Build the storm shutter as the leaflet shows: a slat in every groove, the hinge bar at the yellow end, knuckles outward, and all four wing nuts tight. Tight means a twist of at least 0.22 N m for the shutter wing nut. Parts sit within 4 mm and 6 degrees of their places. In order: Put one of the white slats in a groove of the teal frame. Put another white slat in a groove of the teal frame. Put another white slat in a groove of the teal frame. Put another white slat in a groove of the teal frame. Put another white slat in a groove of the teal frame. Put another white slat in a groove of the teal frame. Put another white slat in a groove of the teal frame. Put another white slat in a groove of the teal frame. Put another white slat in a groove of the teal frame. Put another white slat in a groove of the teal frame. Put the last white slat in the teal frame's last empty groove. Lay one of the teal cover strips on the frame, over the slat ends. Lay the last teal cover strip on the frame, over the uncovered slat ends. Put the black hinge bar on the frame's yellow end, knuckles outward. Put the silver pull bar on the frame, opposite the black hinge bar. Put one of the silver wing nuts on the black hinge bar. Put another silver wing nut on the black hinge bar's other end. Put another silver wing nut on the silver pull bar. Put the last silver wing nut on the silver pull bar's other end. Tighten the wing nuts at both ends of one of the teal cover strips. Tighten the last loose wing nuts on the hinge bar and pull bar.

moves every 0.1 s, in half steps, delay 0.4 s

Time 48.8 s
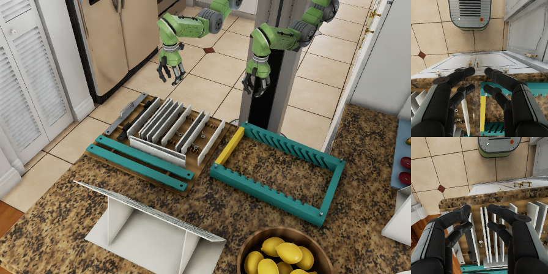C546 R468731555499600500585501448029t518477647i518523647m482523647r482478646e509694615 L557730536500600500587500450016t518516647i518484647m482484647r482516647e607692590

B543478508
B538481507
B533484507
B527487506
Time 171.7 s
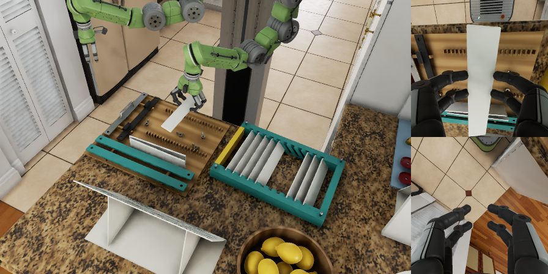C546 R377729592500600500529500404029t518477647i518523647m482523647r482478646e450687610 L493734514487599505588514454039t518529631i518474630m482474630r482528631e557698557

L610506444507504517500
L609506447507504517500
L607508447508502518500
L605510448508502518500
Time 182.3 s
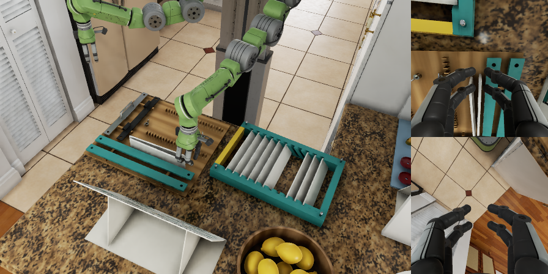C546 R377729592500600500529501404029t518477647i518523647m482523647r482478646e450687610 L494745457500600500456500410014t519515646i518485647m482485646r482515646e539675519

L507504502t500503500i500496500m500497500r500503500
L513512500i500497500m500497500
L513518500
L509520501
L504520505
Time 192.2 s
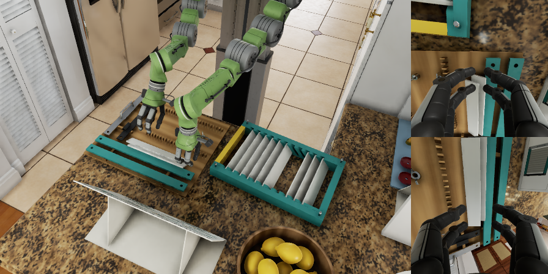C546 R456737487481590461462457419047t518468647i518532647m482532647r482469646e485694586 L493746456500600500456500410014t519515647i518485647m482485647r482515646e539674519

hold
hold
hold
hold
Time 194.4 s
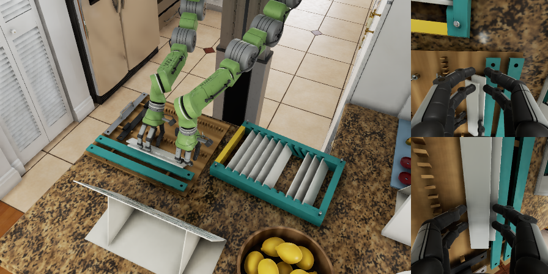C546 R454756483481590461461457419046t518469646i518532647m482532647r482469646e484698583 L493746457500600500456500410014t519515647i518485647m482485647r482515646e539673519

Rt500504501i500495500m500495500r500504501
Ri500495500m500495500r500504500
Rt500499500i500499500m500499500r500505500
Rr500502500
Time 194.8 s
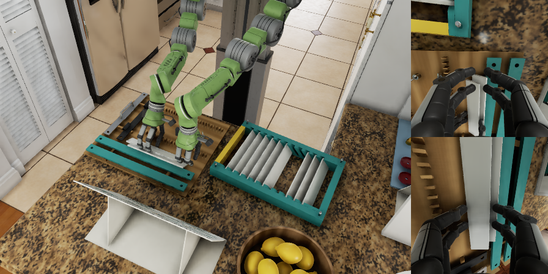C546 R454756482482590461461457419043t518472646i518531647m482531647r482470646e484698582 L493746457500600500456500410014t519515647i518485647m482485647r482515646e539673519

Rt500504499i500494499m500494499r500504499
Rt500507498i500489497m500489497r500508497
Rt500503500i500495499m500495499r500504499
Rt500498500i500502500m500502500r500499500
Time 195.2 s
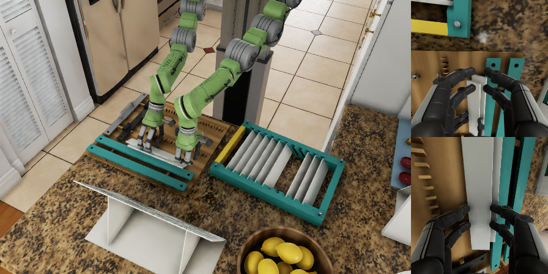C546 R454756482482590461461457419036t518476647i518527647m482527647r482475647e484698582 L493746457500600500456500410014t519515647i518485647m482485647r482515646e539673519

Rt500495501i500505501m500505501r500497501
Rt500495501i500505501m500505501r500496501
Rt500496501i500505501m500505501r500496501
Rt500495500r500496500
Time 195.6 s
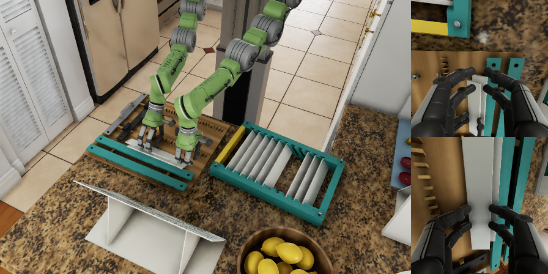C546 R454756482481590460461456419029t518479645i518524646m482524646r482477646e484698582 L493746457500600500456500410014t519515647i518485647m482485647r482515646e539673519

Ri500502500m500502500r500496500
Rt500495501i500500499m500500499r500495501
Rt500494501i500499500m500499500r500495501
Rr500495501
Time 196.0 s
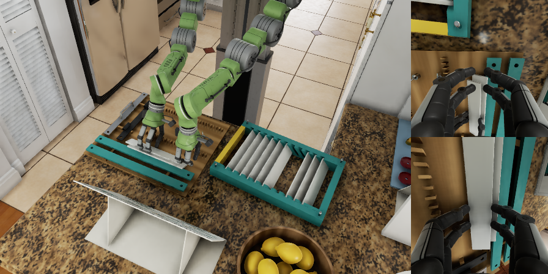C546 R454757482481590460461456419039t518475646i518530647m482530647r482475647e484698582 L493746457500600500456500410014t519515647i518485647m482485647r482515646e539673519

R501506504t500494501r500495501
R501510504t500494501r500495501
R501514502r500495501
R502518499i500501500r500495501
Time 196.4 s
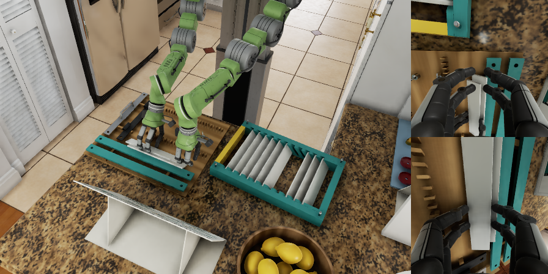C546 R454756482481590460461456419041t518474646i518531647m482531647r482473646e484698582 L493746457500600500456500410014t519515647i518485647m482485647r482515646e539673519

Rt500501502i500494500m500494500r500503501
R500520500t500502502r500504501
Rt500502501i500494499m500494499r500504500
R500518500t500499501
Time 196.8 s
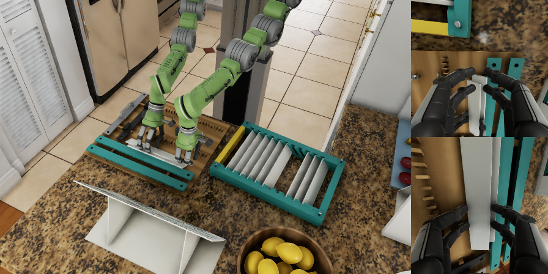C546 R454756482481590460461456419042t518472645i518530647m482530647r482472646e484698582 L493746457500600500456500410014t519515647i518485647m482485647r482515646e539673519

Rt500503499i500491497m500490497r500507498
Ri500490497r500508498
Ri500491498
hold
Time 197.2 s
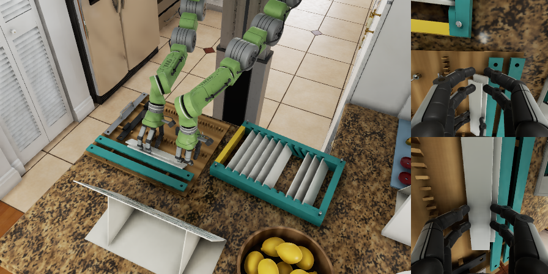C546 R454757481481590460461456419036t518475646i518528647m482528647r482475646e484698581 L493746457500600500456500410014t519515647i518485647m482485647r482515646e539673518

hold
hold
R503512503
R503508503
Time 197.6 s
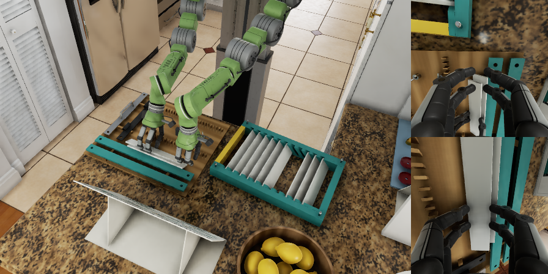C546 R454757481481590460461456419034t518475646i518526646m482526646r482475646e484698581 L493746457500600500456500410014t519515647i518485647m482485647r482515646e539673518

R506506505506500498500
R507506508511500496500
R507508510513500494500
R506510511513500494500
R506510511515498493500
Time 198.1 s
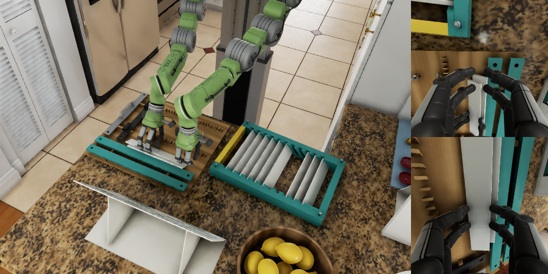C546 R454756481481590461461457419034t518476645i518526646m482526646r482476646e484698581 L493746457500600500456500410014t519515647i518485647m482485647r482515646e539673518

R504510511515498493500
R504510511513500494500
R504510511513500494500
hold
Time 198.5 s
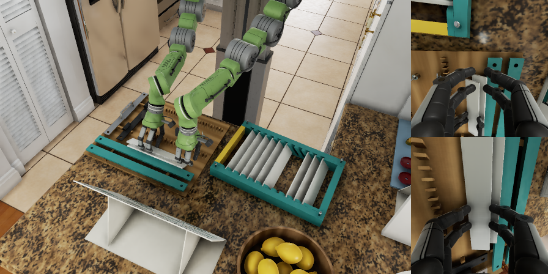C546 R455757482484593467459464416032t518478645i518525646m482525646r482476646e483696578 L493746457500600500456500410014t519515647i518485647m482485647r482515646e539673519

hold
hold
Rt500498500i500496499m500496499r500503499
Rt500494501i500501500m500502500r500497500
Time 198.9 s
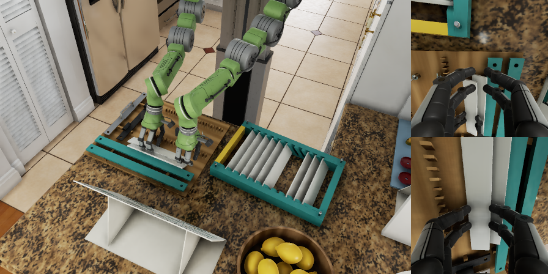C546 R455757483488596475458473413031t518478645i518525646m482525646r482476646e482693574 L493746457500600500456500410014t519515647i518485647m482485647r482515646e539673519

Rt500492502i500505501m500505501r500493501
Rt500493502i500506501m500506501r500493501
Ri500506501m500506501r500493501
hold
Rt500496500m500501500
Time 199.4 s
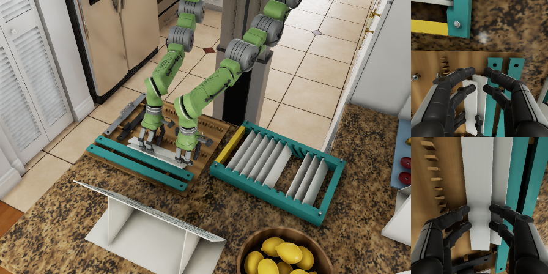C546 R455757484489596476458473413036t518474646i518526646m482526646r482475645e482692574 L493746457500600500456500410014t519515647i518485647m482485647r482515646e539673519

Rt500495501i500501500
R499504504497500503500r500495501
R499502504494500506500
R499506504t500496501i500499500
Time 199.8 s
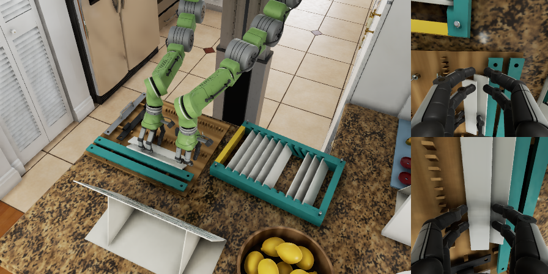C546 R455757484489596476458473413044t518471646i518531647m482532647r482471646e481692574 L493746457500600500456500410014t519515647i518485647m482485647r482515646e539673519

Ri500499500r500496500
R499510504498500501500
Rr500497500
Rt500501500i500497500m500497500r500501500
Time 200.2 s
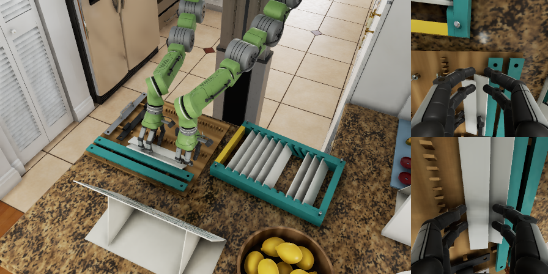C546 R455757483487595473459470414047t518469647i518532647m482532647r482469647e482693575 L493746457500600500456500410014t519515647i518485647m482485647r482515646e539673519

Rt500504500i500495500m500495500r500504500
Rt500505500i500495500m500495500r500505500
Rt500504500i500495500m500495500r500505500
Rt500504500i500495500m500495500r500505500
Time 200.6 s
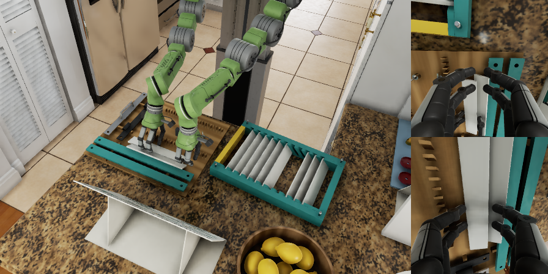C546 R455757483487595472459469414046t518469647i518531647m482531647r482468647e482693576 L493746457500600500456500410014t519515647i518485647m482485647r482515646e539673519

Rt500504501i500495500m500495500r500505500
Rt500500501i500497499m500498499r500502499
Rt500501500i500496499m500497499r500503499
R499500503t500500499i500499500m500499500r500501500
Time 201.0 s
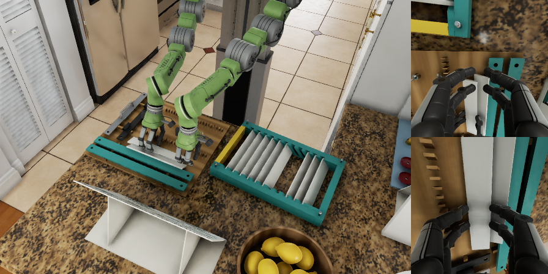C546 R455757484487595472459469414035t518474646i518525647m482525647r482474647e482694576 L493746457500600500456500410014t519515647i518485647m482485647r482515646e539673519

R499494503t500499499i500502500m500502500r500499500
R501488502504500499500t500498499i500503500m500503500r500498500
R503484503508498498500t500502501i500497500m500497500r500503500
R503486501507498496500t500503501i500495500r500505500
R501494502507500496500t500504501
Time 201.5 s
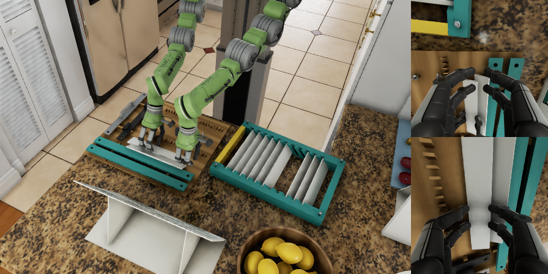C546 R455757484487595472459469414033t518475646i518524647m482524646r482475646e482694576 L493746457500600500456500410014t519515647i518485647m482485647r482515646e539673519

R500498500508502498500t500505500i500495500m500495500r500505500
R500502500506500498500t500505500i500495500r500505500
R500504500t500506500i500495500m500495500
R501506502t500505500i500495500m500495500r500505500
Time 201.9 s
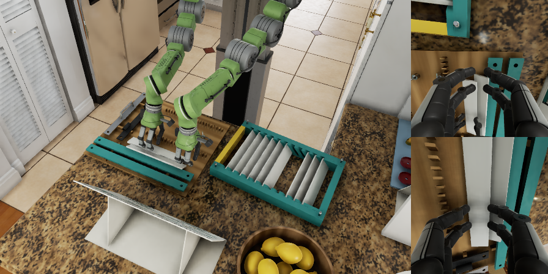C546 R455755483489597477459474412030t518476647i518522647m482522646r482477646e482692574 L493746457500600500456500410014t519515647i518485647m482485647r482515646e539674519

R501506502t500505500i500495500m500495500r500505500
R501508504502500499500t500505500i500495500m500495500r500505500
R504508507506500498500t500505500i500495500m500495500r500505500
R506508511511500494500t500505500i500495500m500495500r500505500
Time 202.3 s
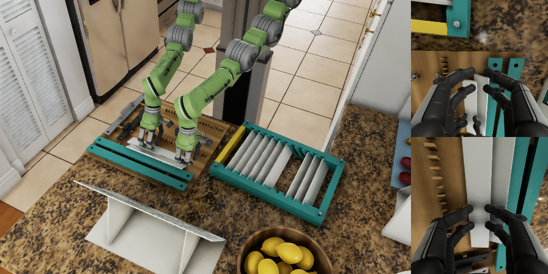C546 R455756483490597480459478412017t518483647i518516647m482517646r482483646e481690571 L493746457500600500456500410014t519515647i518485647m482485647r482515646e539674519

R506508513513500494500t500505500i500495500m500495500r500505500
R504508513515500493500t500505500i500495500m500495500r500505500
R505510515517500493500t500505500i500496500m500496500r500505500
R505510517517502493500t500503499i500497499m500497499r500504499
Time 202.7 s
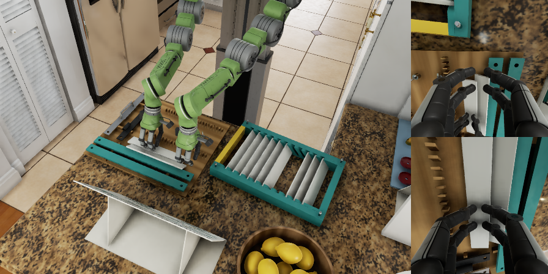C546 R455756484491598482458480411005t518489647i518510646m482511646r482488647e480689570 L493746457500600500456500410014t519515647i518485647m482485647r482515646e539674519

R507508517517500493500t500508496i500488495m500489495r500512495
R508508518515500493500t500512494i500479490m500481491r500518491
R508508518t500513494i500478489m500479490r500519490
R509508520m500480490
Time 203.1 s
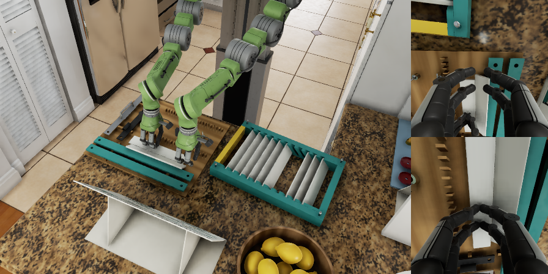C546 R456757486496600492458492410000t518495647i518508647m482507647r482494647e479686566 L493746457500600500456500410014t519515647i518485647m482485647r482515646e539673519

R509508522t500513493
R507508521e502512508
R505508515e501510502
R502506508e499504496
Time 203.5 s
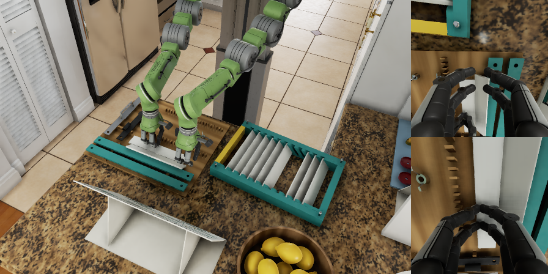C546 R457757488500600499457499410000t518496646i518506646m482506646r482495646e478683563 L493746456500600500456500410014t519515647i518485647m482485647r482515646e539674519

R501496502e498496492
R501486502e498494494
R501470502e499492496
R503464503e499486496
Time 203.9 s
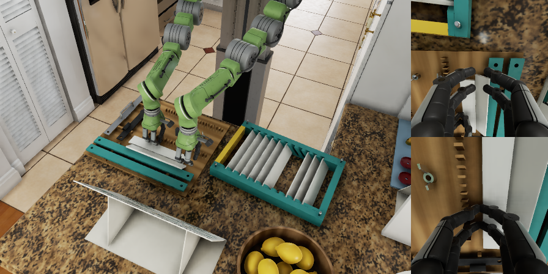C546 R458758491500600500457500410000t518496646i518506646m482506646r482495646e478685566 L493746457500600500456500410014t519515647i518485647m482485647r482515646e539674519

R503474503e498490494
R503490503
hold
hold
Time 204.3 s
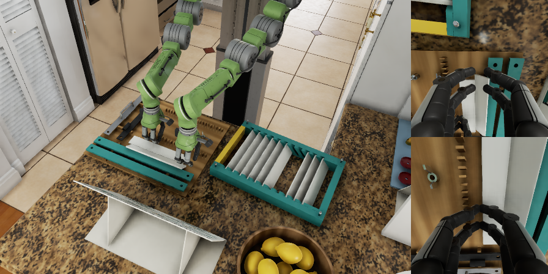C546 R458754491500600500457500410000t518496646i518506646m482506646r482495646e479684566 L493746456500600500456501410014t519515647i518485647m482485647r482515646e539673519

R495504491
R491508480
R489510472502500499500
R488512470
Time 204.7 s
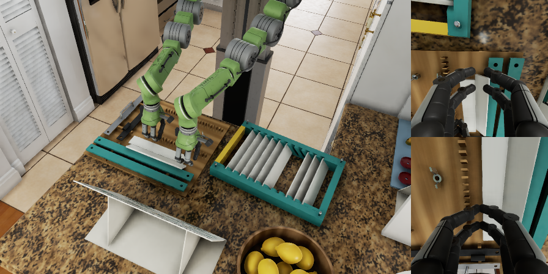C546 R458752491500600500457500410000t518496646i518506646m482506646r482495646e479683566 L493746457500600500456500410014t519515647i518485647m482485647r482515646e539673519

R490514476
R494516489
R497516499
R501514504
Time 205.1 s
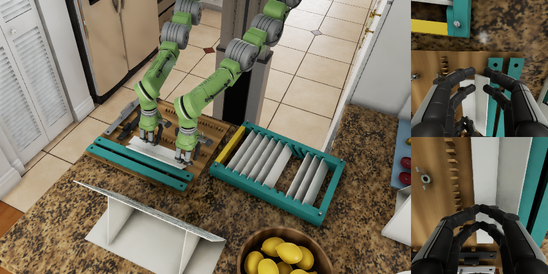C546 R456754486500600502457502410000t518496646i518506646m482506646r482495646e477681561 L493746457500600500456500410014t519515647i518485647m482485647r482515646e539673519

R505510509
R506512513
R507512517
R509512522
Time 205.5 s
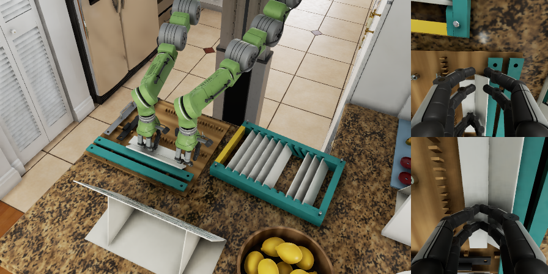C546 R455757483500600501457501410000t518495646i518506646m482506646r482495646e475679556 L493746457500600500456500410014t519515647i518485647m482485647r482515646e539673519

R512512526
R513510527
R513510527
R512510526
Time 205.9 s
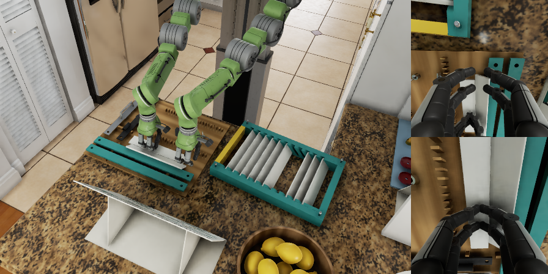C546 R455757484500600500457500410000t518496646i518506646m482506646r482495646e476680557 L493746457500600500456501410014t519515647i518485647m482485647r482515646e539673519

R510510524
R509510520
hold
R504510511
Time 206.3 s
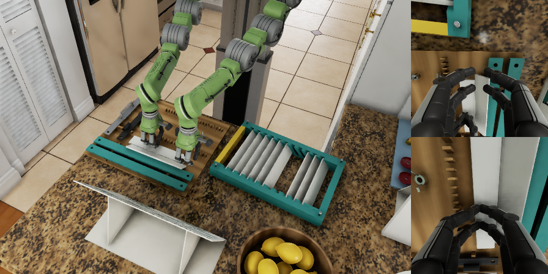C546 R457757488500600500457500410000t518496646i518506646m482506646r482495646e477683561 L493746457500600500456500410014t519515647i518485647m482485647r482515646e539673519

R504500511
R502488512
R501472504
R499462498
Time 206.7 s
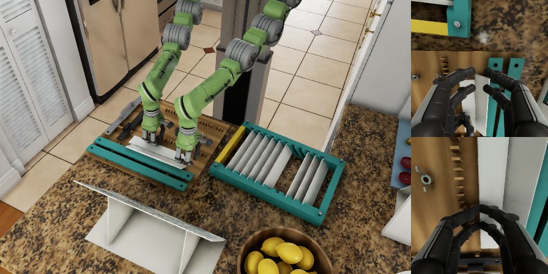C546 R458757489500600500457500410000t518496646i518506646m482506646r482495646e478684564 L493746457500600500456500410014t519515647i518485647m482485647r482515646e539673519

R500476500
R500490500
hold
hold
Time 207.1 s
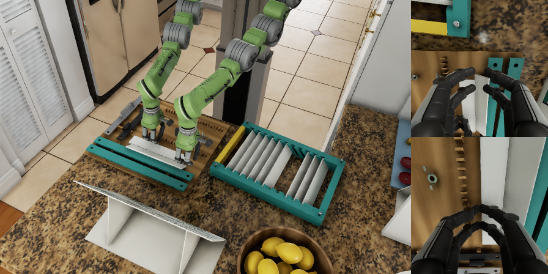C546 R458754490500600501457501410000t518496646i518506646m482506646r482495646e478683565 L493746457500600500456500410014t519515647i518485647m482485647r482515646e539673519

R503502510t500512494i500480490m500482490r500518490
R505504515498500501500t500499499i500495497m500496497r500504497
R504508511t500473502i500524502m500524502r500475502
R502508506t500456501i500544501m500544501r500456501
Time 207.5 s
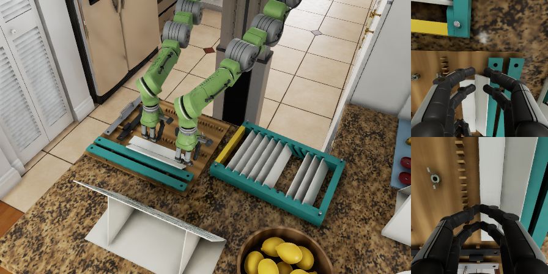C546 R458752490500600501457501410000t518496646i518506646m482506646r482495646e478681564 L493746457500600500456500410014t519515647i518485647m482485647r482515646e539673519

R501506502t500461500i500543501m500542501r500457501
R501504502t500478498i500527498m500526498
R503502501i500511498m500511498
Rr500496499
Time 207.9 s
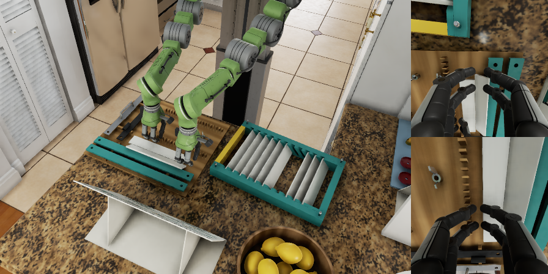C546 R458753491500600500457500410021t518479648i518516648m482517647r482484647e479683566 L493746457500600500456500410014t519515647i518485647m482485647r482515646e539673519

hold
R503500503
R503504503
R501506504
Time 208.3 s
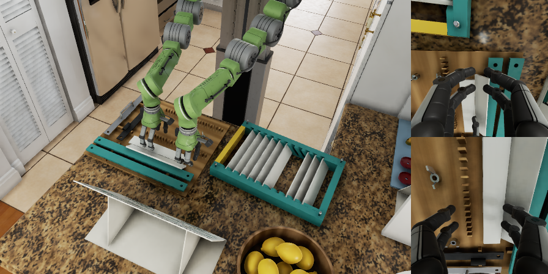C546 R459754491500600501457501410087t518448647i518551647m482551647r482449647e479683566 L493746457500600500456500410014t519515647i518485647m482485647r482515646e539673519

R501508502
R501508502
R497506499
R497502497
R498502494
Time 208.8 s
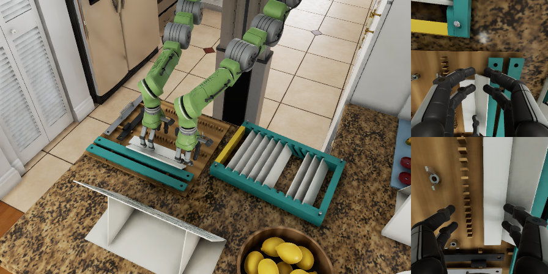C546 R459755491500600500457500410088t518448647i518552647m482552646r482448647e479684566 L493746457500600500456500410014t519515647i518485647m482485647r482515646e539673519

R499504496
R499506498
hold
R504506505
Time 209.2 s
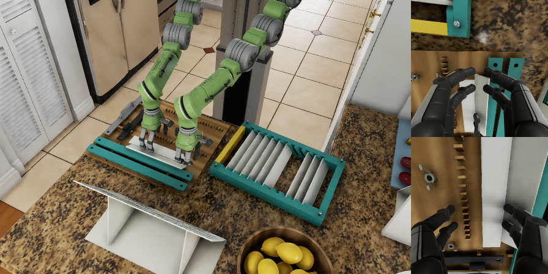C546 R458757491500600501457500410088t518448647i518552647m482552646r482448647e478684565 L493746457500600500456500410014t519515647i518485647m482485647r482515646e539673519

R506506511i500503500
R509506516
R510504518i500503500m500502500
R508502518
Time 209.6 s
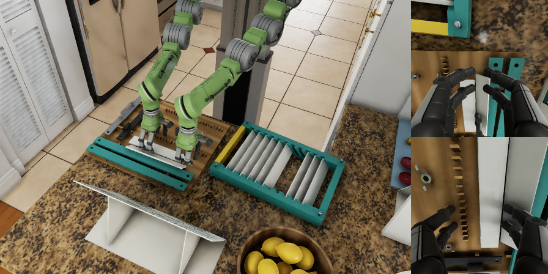C546 R458757490500600500457500410086t518448647i518550646m482551646r482448647e478684564 L493746457500600500456500410014t519515647i518485647m482485647r482515646e539673519

R509502520m500499501
R509504520
R509504520i500498501
R505504515m500497501
